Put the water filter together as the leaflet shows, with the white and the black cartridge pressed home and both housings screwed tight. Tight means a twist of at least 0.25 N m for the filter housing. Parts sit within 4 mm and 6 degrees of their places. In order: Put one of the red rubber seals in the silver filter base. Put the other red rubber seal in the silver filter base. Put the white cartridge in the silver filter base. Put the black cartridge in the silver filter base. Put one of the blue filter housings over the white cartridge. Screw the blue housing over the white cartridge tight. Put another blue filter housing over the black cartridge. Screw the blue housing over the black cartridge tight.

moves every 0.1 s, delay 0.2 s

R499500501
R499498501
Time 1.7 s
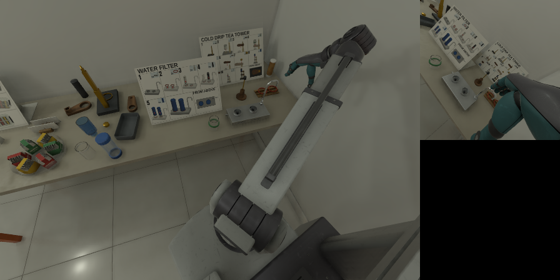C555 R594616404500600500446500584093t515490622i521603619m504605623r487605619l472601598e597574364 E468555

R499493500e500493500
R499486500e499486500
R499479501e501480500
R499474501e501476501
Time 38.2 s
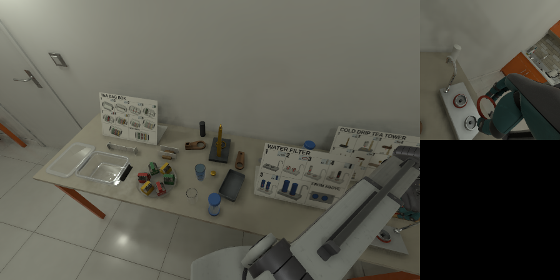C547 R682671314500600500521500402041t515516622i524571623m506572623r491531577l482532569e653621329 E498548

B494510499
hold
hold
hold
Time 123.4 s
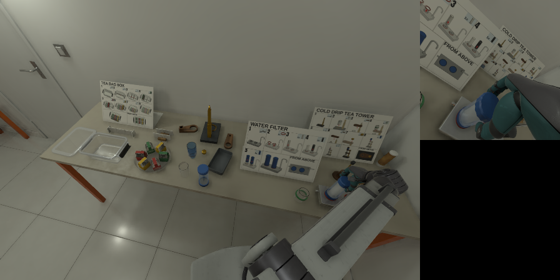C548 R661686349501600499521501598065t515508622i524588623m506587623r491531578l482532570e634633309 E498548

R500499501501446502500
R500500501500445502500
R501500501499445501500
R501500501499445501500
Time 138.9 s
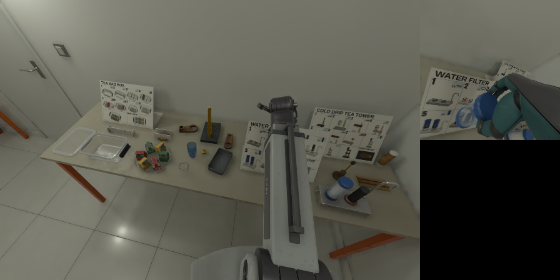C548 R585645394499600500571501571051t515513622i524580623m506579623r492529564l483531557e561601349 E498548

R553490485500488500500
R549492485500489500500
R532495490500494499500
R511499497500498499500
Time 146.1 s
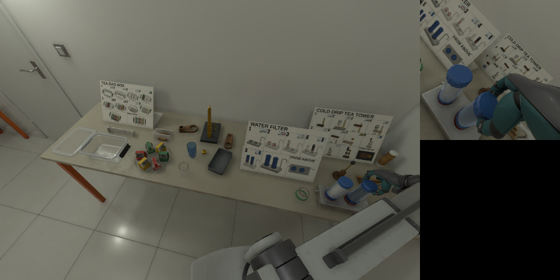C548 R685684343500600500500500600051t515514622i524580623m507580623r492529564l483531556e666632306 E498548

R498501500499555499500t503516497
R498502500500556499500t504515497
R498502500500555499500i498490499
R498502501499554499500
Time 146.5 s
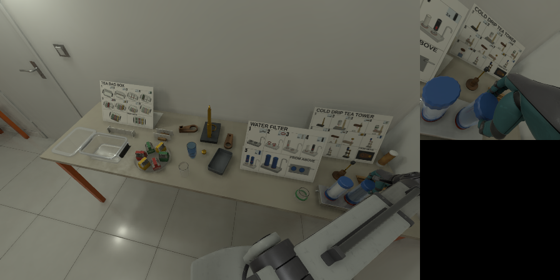C548 R684684343499600499558501581051t513514622i524580623m507580623r492529564l483531556e649631308 E498548

R498502501499555499500
R499502502499556499500
R499502502499557500500
R499501502499558500500
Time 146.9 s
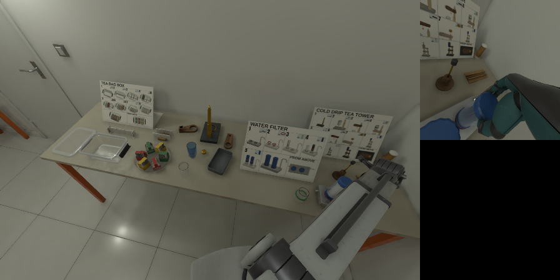C548 R684684343499600500599501515051t515514622i523581623m507580623r492529564l483531556e637632321 E498548

R499501502499558500500
R500502502499557500500
R500502502499558500500
R500502502499556501500t501512498i499491500m500490498
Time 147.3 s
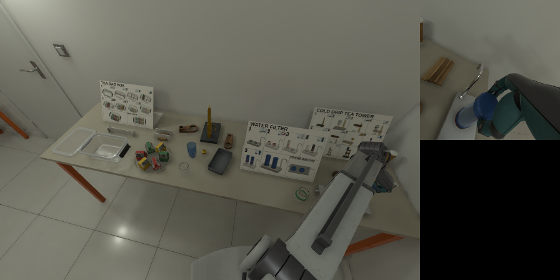C548 R684684343500600501578501437051t515514622i523581623m507580623r492529564l483531556e641632341 E498548

R500501502499539501500t500505499i500496500m500496499r500500499
R500501502499517501500t501500500i500501500m500501500r500500501l499500500
Rt501499500r499500500l499500500
Rr500500499l501500500
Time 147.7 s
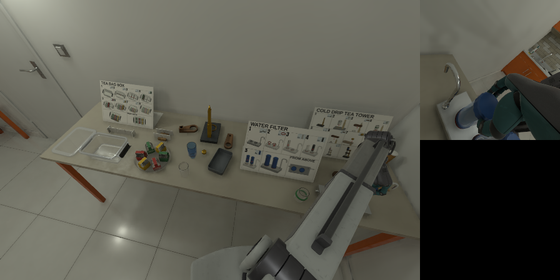C548 R684684343500600500516500401052t514514622i524581623m507580623r492529564l483531556e657632353 E498548

Rt501499500i500501500m500501500r500500499l501500500
Rt501498500i500502500m500502500
Rt501493500i500507500m500507500r500500503l500500502
Ri500505500m500506500l500500508
Rt500497500m500503500r499501509l500500506
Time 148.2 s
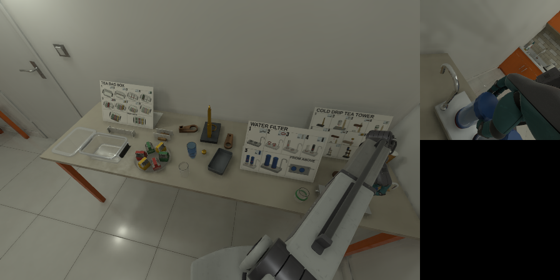C548 R684684343500600500513500401057t515512622i524583623m507583623r492529564l483531556e658632354 E498548

Rt500501500l500501509
Ri500499500r499501505
Rr500501503l500501505
Rr500501503l500501504
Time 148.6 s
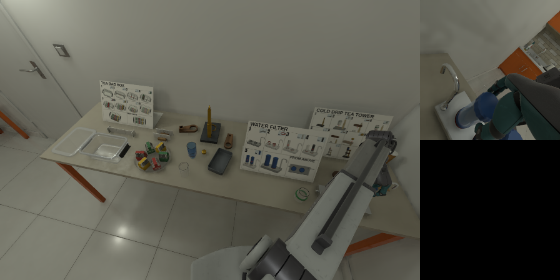C548 R684684343500600500513500401067t515507622i524588623m507588623r492530572l483531563e658633354 E498548

hold
R499500501500499500500
R499500501500482500500r500500501l500501502
R499500501500460500500
R499500500500447500500
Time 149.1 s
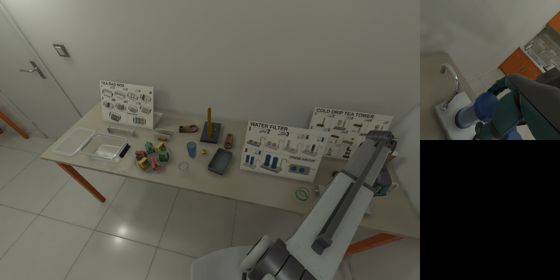C548 R684684343500600500513500401065t515508622i524587623m507588623r491531578l482532569e658632354 E498548

R499499500500444499500
R499499500501443499500r500500499
R499500500501443499500
R499500501501443499500
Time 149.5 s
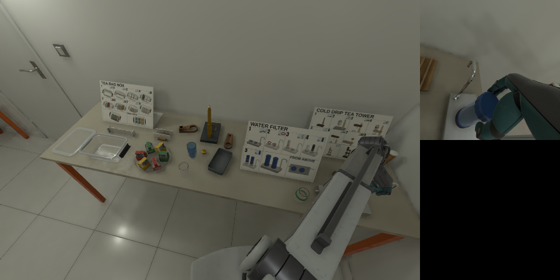C548 R684685343499600500573501431065t515508622i524587623m507588623r491531579l482532570e643632343 E498548

R499499500501444499500
R499499500501444499500
R499500500501446499500
R500500500501446499500
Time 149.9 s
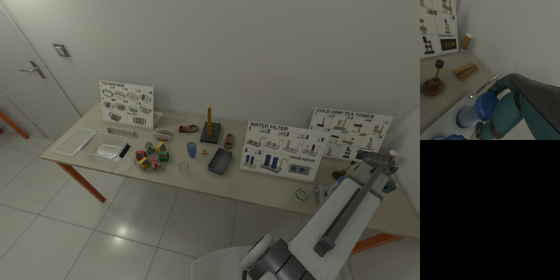C548 R684685343499600499600501507065t515508622i524587623m507588623r491531578l482532570e637632323 E498548

R501499500501447500500
R501499501501445500500
R500500501502444501500
R500500501502443501500
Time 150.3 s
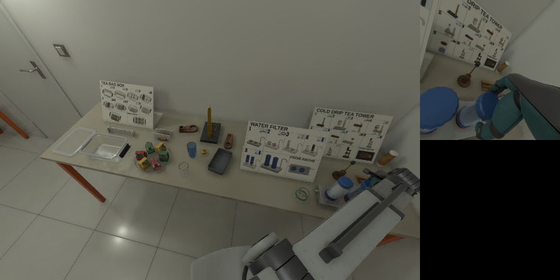C548 R684685343500600498565501576065t515508622i524587623m507588623r491531578l482532570e646632309 E498548

R501499501501443501500
R501499501500444501500
R500499502500443501500
R500499501500443502500
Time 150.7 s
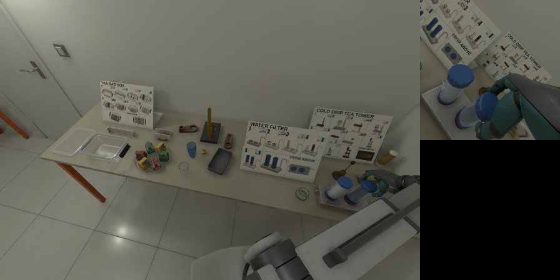C548 R684685343501600499489501599065t515508622i524587623m507588623r491531578l482532570e667632307 E498548

R500499501500444502500
R500499501500458501500
R500500502499481501500
R499500501499495501500
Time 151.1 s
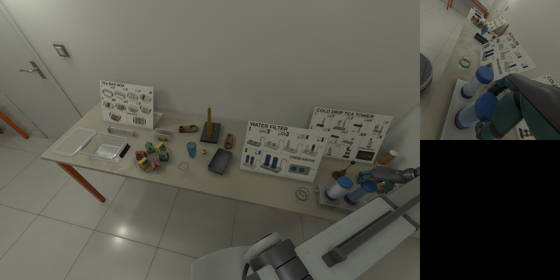C548 R684685343501600501419500559065t515508622i524587623m507588623r491531578l482532570e685632319 E498548

Ri500498501
Rt500504500i500494501m499496500
Rt500507500i500494500m499493500
Rt500510500i500492500m500490500
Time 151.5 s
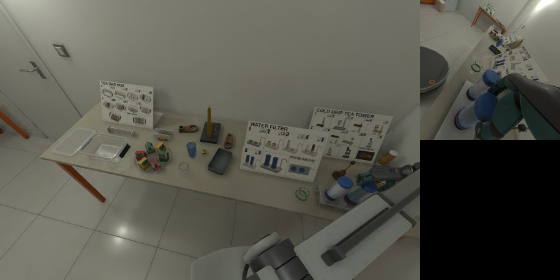C548 R684685343500600500410500544065t515508622i524587623m507588623r491531578l482532570e688633323 E498548

Rt500508500i500502500m500495500
Rt500497500i500502500m500499500
Rt500503499i500498500m500497499r500500498l500500499
Rt500510498i499494499m500493498r500499496l501499496
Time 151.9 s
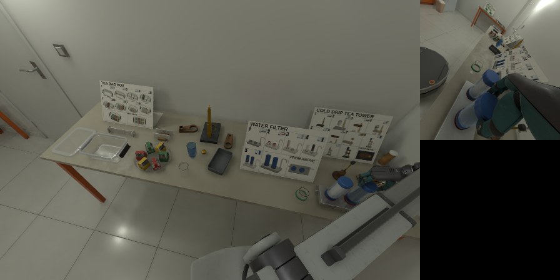C548 R684685343500600500410500545055t515513623i524583623m506581623r491531578l482532570e688633323 E498548

Rt501514498i499493500m500492498r500499496
R500499501500514500500r500499496l502499496
R499499501500536500500t501516498i500492500m500490499r500499496l502500496
R499500501500551500500t500515498r500499496l501500496
R499500501500556500500m500490498r500499496l501499496
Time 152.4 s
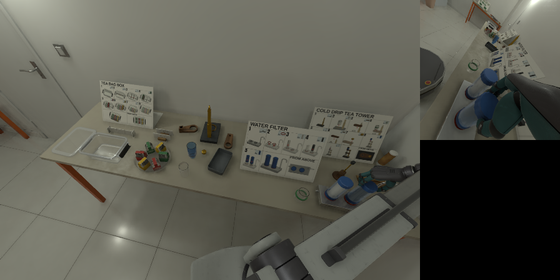C548 R684685343500600500418500557053t516513622i524581623m506581623r492530574l483531565e687633322 E498548

R499500501500556499500r500499496l500499496
R499500501500557499500t502516497r500499496l500500496
R499500500500557499500i499494499r500499496
R499500500500557499500r500500496l500501498
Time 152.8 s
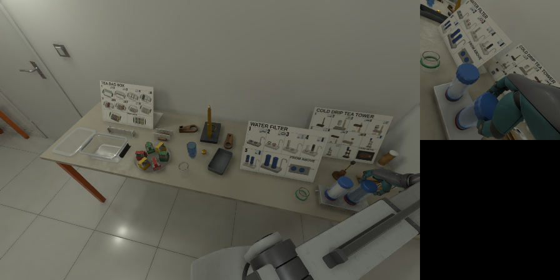C548 R684685343500600499484501599052t514513622i524580623m506580623r492529569l483530560e672633308 E498548

R499500501500556499500
R499500501500555499500i498492500r500500497
R498500502500554498500
R498500502500553498500
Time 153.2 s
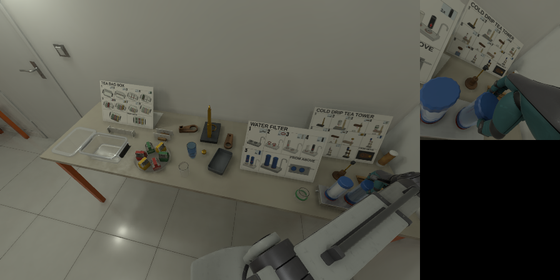C548 R684685343498600499562501578052t515514622i525581623m506581623r492529566l483531557e651632307 E498548

R498500502499554499500
R499500502499555500500
R499500502499556499500
R499500502499557499500
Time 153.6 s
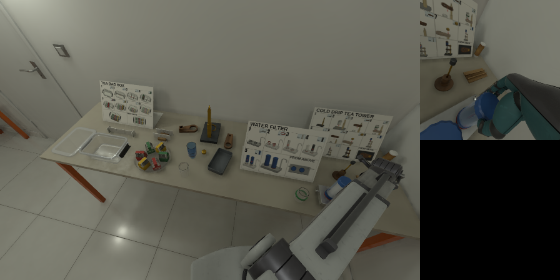C548 R684685343499600501599501511052t515514622i524581623m506581623r492528565l483532557e638632319 E498548

R499501502498557500500
R499501502498556500500t503514498m500489498r500501498
R499501502499557500500
R499501501499557501500
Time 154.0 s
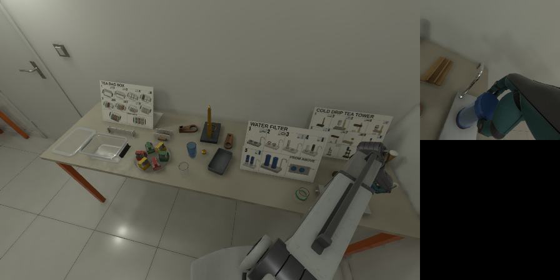C548 R684685343500600501576501435052t515514622i524581623m506581623r492528565l483532557e640633339 E498548

R499500502499547501500t501508499i499495500m500494499r500500499
R500500502499525501500t499501500i500499500m501500500r500499500
Rt499500500i500501500m500501500
Rt500499500i500501500m500501500
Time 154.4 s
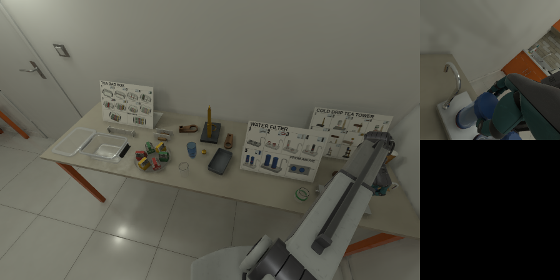C548 R684685343501600501514500401052t516514622i524581623m506581623r492529564l483532557e656633353 E498548

Ri500501500m500501500
Rt500499500i500501500m500501500
Rt500495500i500504500m500504500
R499500501t500495500i499506500m500506500r500500503l500499505
Ri499503500m500504500r499502508l500499507
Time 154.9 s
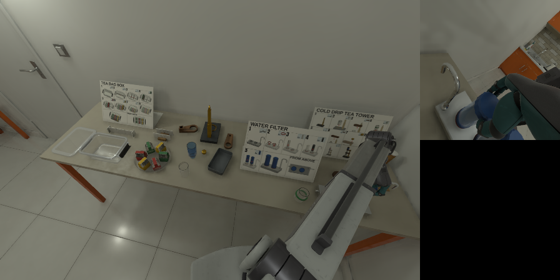C548 R684685343500600500513500401057t515512622i524584623m506583623r492528565l483531557e658633354 E498548

Rl500500506
Ri500499500r499501504l500500506
Rr500501503l500500505
Rr500501503l500500504
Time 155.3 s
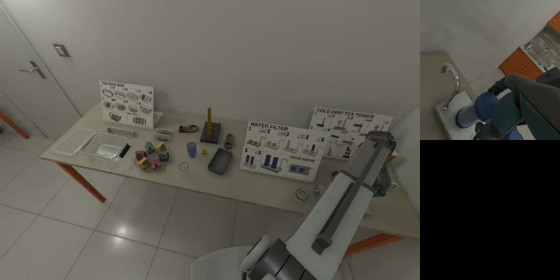C548 R684685343500600500513500401065t515507622i523588623m506588623r492530572l483531563e658633354 E498548

Rr500501503
Rr500501503l500501502
R499500501500490500500l500501502
R499500501500469500500l500502503
R499500501500451500500
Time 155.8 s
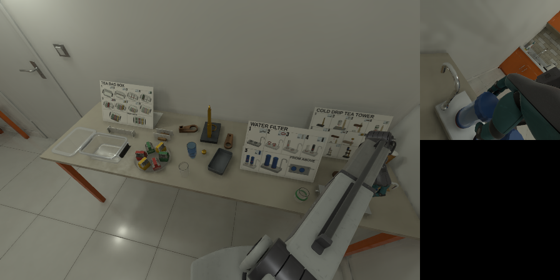C548 R684685343500600500514500401066t515507622i523587623m506588623r492531577l482531568e658633354 E498548

R499499501500444499500
R500499500500444499500
R499499500500443499500
R499500501501443499500
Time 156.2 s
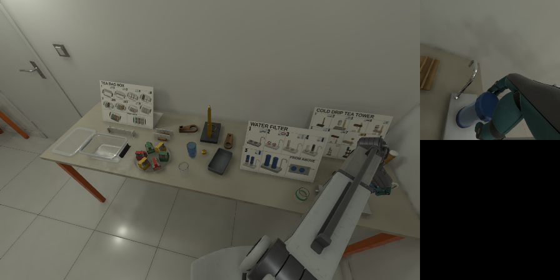C548 R684685343499600500574501433066t515507622i524587623m506588623r492531578l482532570e644633345 E498548

R499500500501444499500
R500500500501444499500
R500499500501445500500
R500499500501446500500
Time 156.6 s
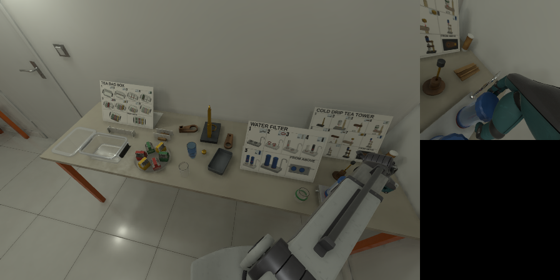C548 R684685343499600499600501509066t515507622i524587623m506588623r492531578l482532570e637633325 E498548

R500499500502447500500
R501500501502447500500
R501500501502445500500
R501500501501444501500
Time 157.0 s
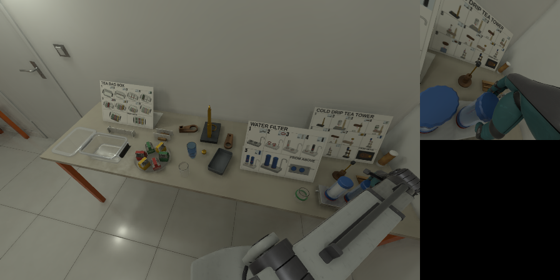C548 R684685343500600498564501577066t515507622i524587623m506588623r492531578l482532570e645632310 E498548

R500499501501443501500
R500499501501444501500
R500499501501443501500
R500499501500443502500
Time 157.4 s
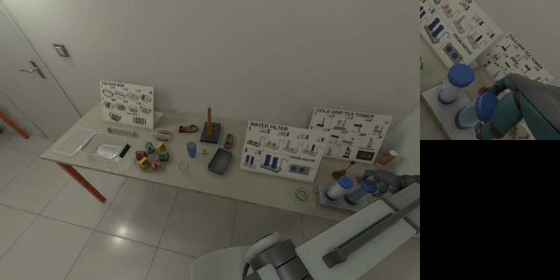C548 R684685343501600499487501599066t515507622i524587623m506588623r492531578l482532570e665633306 E498548

R500499501499443501500
R500499501499451501500
R500499501499471502500
hold
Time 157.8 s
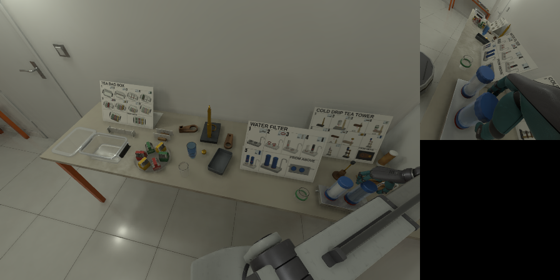C548 R684685343502600501419501559066t515507622i524587623m506588623r492531578l482532570e683633318 E498548

hold
R499500501500500500500t500503500i500498500m500498500
Rt500506500i500494500m500494500
Rt500509500i500491500m500491500
Rt500509500i500496500m500495500
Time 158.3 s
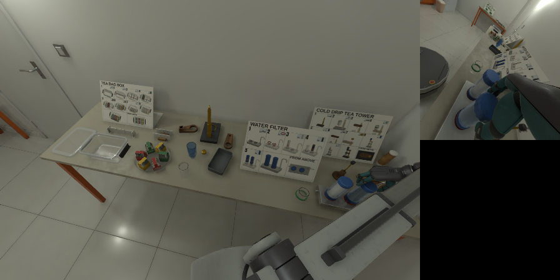C548 R684685343500600500410500544065t515508622i523587623m506588623r492531578l482532570e688633323 E498548

Rt500497500i500501500m500495500
Rt500500499i500498500m500498499
Rt500507499i500494500m500495499r500499496l501499498
Rt500514498i499492499m500493498l501499496
R500500501500507500500t500514499i499493500m500492499r500499496l502499496
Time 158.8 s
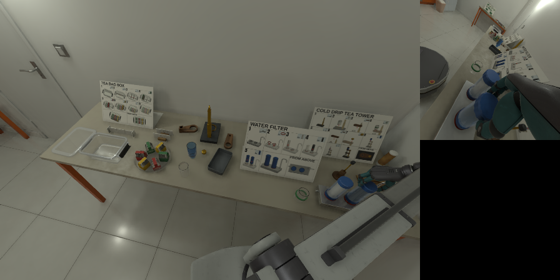C548 R684685343500600500410500544056t516510622i524582623m506581623r492531578l482532570e688633323 E498548

R500500501500527500500t501515498i499491500m500490499r500499496l502499496
R499500501500546500500i499490500r500499496l501499496
R499500501500555500500m500490498r500499496l501499496
R499501500500557500500t501515497r500499496l501499496
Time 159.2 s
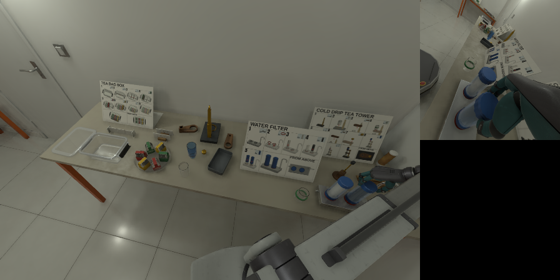C548 R684685343500600500425500566052t515513622i524580623m506580623r492530574l484531565e686633320 E498548

R499501500500557499500r500499496l501500497
R499501500500557499500r500499496l500500498
R499501500500556499500r500499496l500501498
R499501500500556499500
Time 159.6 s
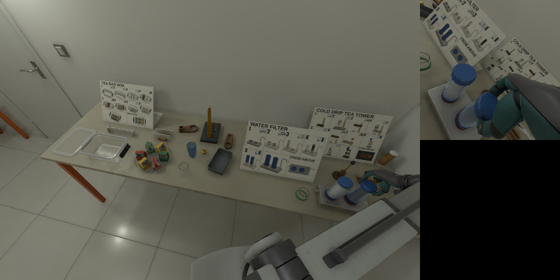C548 R684685343499600499498501600052t515513622i524580623m506580623r492529569l484530560e668633307 E498548

R499501500500555499500r500500496l500501499
R498501501500554499500
R498501501499554499500
R498501501499554499500
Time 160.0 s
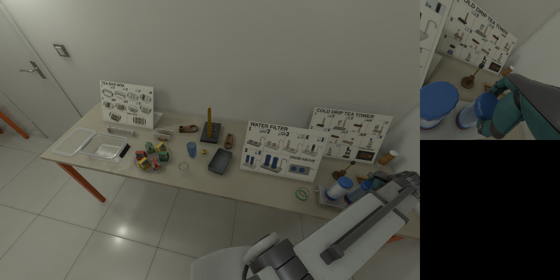C548 R684685343499600500571501571052t515513622i524580623m506580623r492528566l483531557e648633308 E498548

R499501501499555499500
R499501501498556499500t502514498m499489498r500501498l501500500
R499501501498556500500
R499501501498557500500
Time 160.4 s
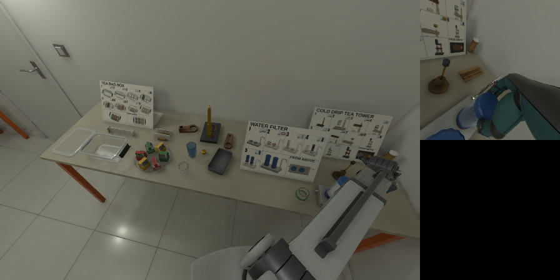C548 R684685343499600501600501499052t515513622i524580623m506580623r492528565l483531557e637633322 E498548

R499501501498557500500
R499501502499556500500
R499501502499556501500
R499501502499553501500t501511498i499493499m500493498
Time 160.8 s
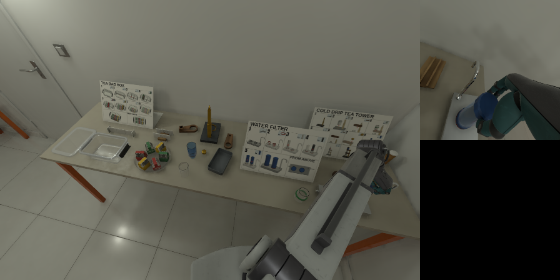C548 R684685343500600501567501426052t516513622i524580623m506579623r492529564l484531557e642633342 E498548

R499500502498534501500t500504500i500498500m500498500r500500499
Rt500499500i500501500m500501500r500499500
Rr499500500
R499500501500500501500t500499500i500501500r500501500
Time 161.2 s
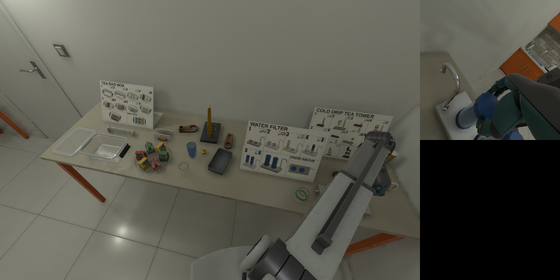C548 R684685343501600500513500401054t516512622i524581623m506581623r493529564l484531557e657633353 E498548

Rt500499500m500501500r500501500
Rt500497500i500503500m500503500r500500499
Rt500495500i500505500m500507500r500500503l500499503
Rt500497500i500505500m500505500r499501505l499500505
